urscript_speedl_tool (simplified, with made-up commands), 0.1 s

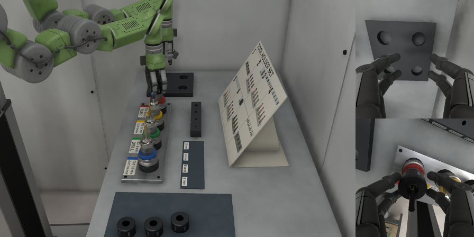R -99 686 1247, 0 100 0, 32 0 -95, 46, tips 19 -32 146, 18 30 146, -18 30 146, -18 -32 146. L -68 693 1525, -1 100 0, 4 0 100, 51, tips 18 34 147, 18 -34 147, -18 -34 147, -18 34 146. Base. Camera 812, -1 55 83, 100 3 0

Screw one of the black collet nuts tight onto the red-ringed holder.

right: speedl(in_tool([0.000, 0.000, 0.000, 0.00, 0.00, -2.15]), a=5)
right: rq_move(159)
right: set_thumb([0.000, 0.000, 0.000])
right: set_index([0.000, 0.000, 0.000])
right: set_middle([0.000, 0.000, 0.000])
right: set_ring([0.000, 0.000, 0.000])
left: speedl(in_tool([0.000, 0.000, 0.000, 0.00, 0.00, 0.00]), a=5)
left: rq_move(151)
left: set_thumb([0.000, 0.000, 0.000])
left: set_index([0.000, 0.000, 0.000])
left: set_middle([0.000, 0.000, 0.000])
left: set_ring([0.000, 0.000, 0.000])
set_base([0.000, 0.000, 0.00])
